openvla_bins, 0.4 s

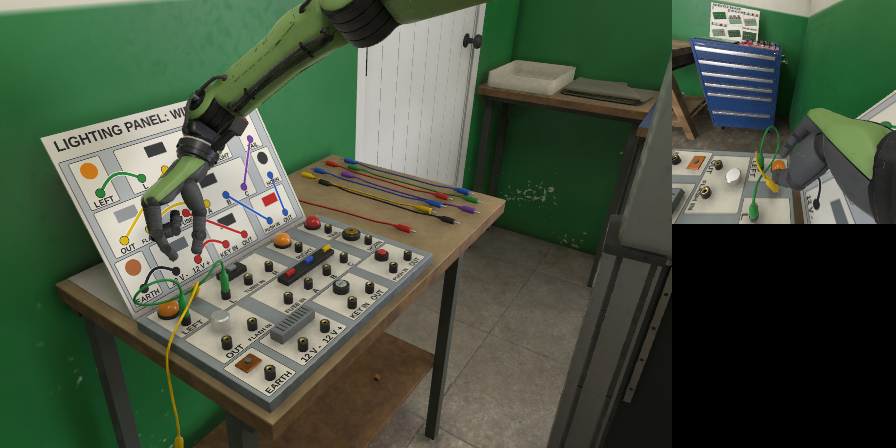R -226 37 773, 21 97 10, -81 23 -55, 10, tips 15 29 124, 15 65 125, 6 44 74, -10 40 66. Camera 1332, 1 -88 -47

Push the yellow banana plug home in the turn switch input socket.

130 131 131 128 128 131 27 128 128 128 128 128 128 128 128 128 128 128 128
